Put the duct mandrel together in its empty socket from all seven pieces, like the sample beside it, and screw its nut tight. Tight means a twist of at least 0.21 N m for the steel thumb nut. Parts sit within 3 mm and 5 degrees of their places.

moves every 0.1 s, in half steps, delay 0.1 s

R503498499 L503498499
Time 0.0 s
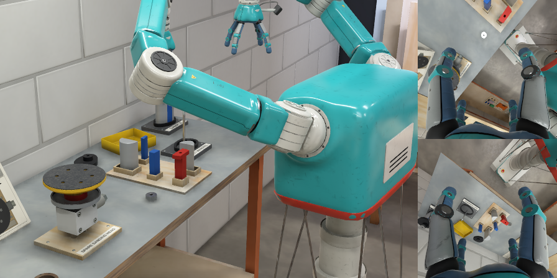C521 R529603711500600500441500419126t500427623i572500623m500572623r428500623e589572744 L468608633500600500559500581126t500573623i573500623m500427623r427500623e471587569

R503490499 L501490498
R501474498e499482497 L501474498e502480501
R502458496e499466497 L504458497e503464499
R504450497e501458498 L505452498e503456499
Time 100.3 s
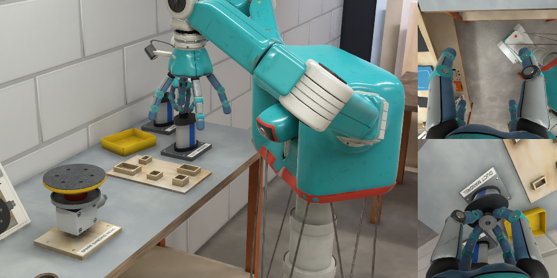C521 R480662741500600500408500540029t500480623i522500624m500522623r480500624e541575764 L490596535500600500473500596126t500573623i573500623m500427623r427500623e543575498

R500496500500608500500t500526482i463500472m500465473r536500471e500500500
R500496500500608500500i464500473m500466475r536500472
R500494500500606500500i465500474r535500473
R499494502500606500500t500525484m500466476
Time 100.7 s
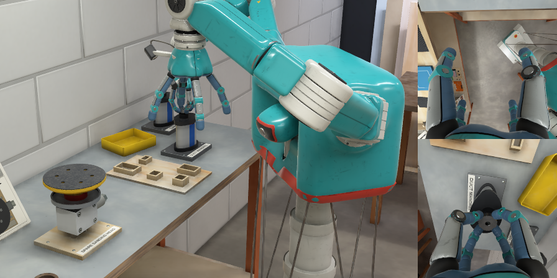C521 R480663741500600500467500594025t500482622i520500622m500520622r482500622e540575764 L490596535500600500473500596126t500573623i573500623m500427623r427500623e543576498

R501496503499606502500
R501494503500608500500e503498499
R501494503500608500500
R501496503500608500500
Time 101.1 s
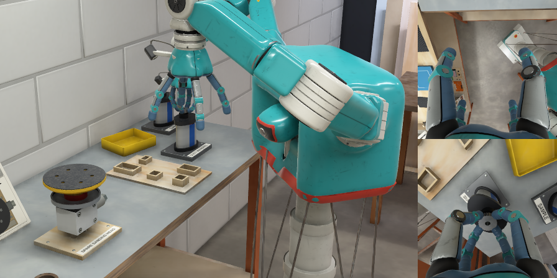C521 R480663741500600499546500589025t500481622i520500622m500519622r482500622e540574763 L490596535500600500473500596126t500573623i573500623m500427623r427500623e543576498

R501496503500610500500
R501496503500608500500
R503496504500606500500e500498500
R503496504501606498500
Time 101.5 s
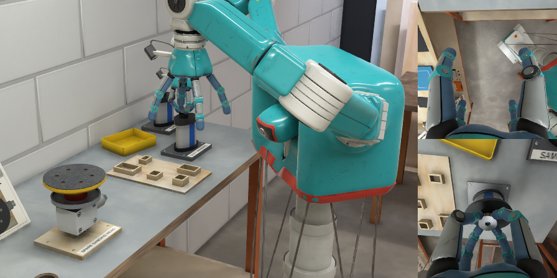C521 R480663742500600499596501527025t500482622i519500622m500520622r481500622e540572762 L490596535500600500473500596126t500573623i573500623m500427623r427500623e543576498

R503496504499608497500
R503496504498608499500
R504496502500608500500
R504496502501608498500
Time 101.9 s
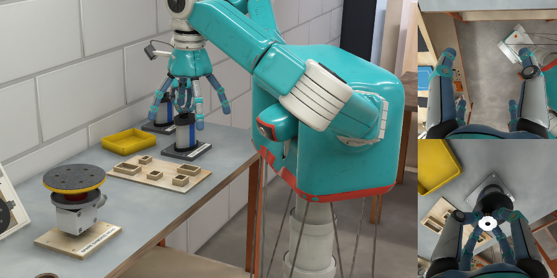C521 R480663742500600499586500449025t500482622i519500622m500520622r481500622e539571762 L490596535500600500473500596126t500573623i573500623m500427623r427500623e543575498

R504496502501608498500e499498497
R504496502500608500500
R504496502498608499500
R502496501498608499500
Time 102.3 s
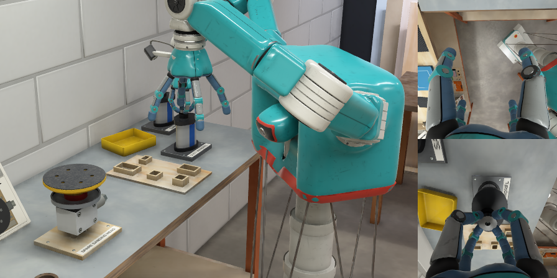C521 R480663742499600499521500402025t500482622i519500622m500520622r482500622e539570761 L490596535500600500473500596126t500573623i573500623m500427623r427500623e543576498

R502496501500606500500
R502496501500606500500e499496497
R502496501498598499500
R502496501498564499500
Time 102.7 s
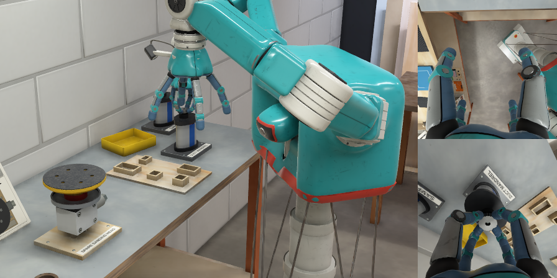C521 R481663742499600500443499418025t500482622i520500622m500520622r482500622e538569760 L490596535500600500473500596126t500573623i573500623m500427623r427500623e543575498

hold
hold
R502496501500500500500
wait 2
R500496500500498500500t500513493i480500489m500481490r520500489
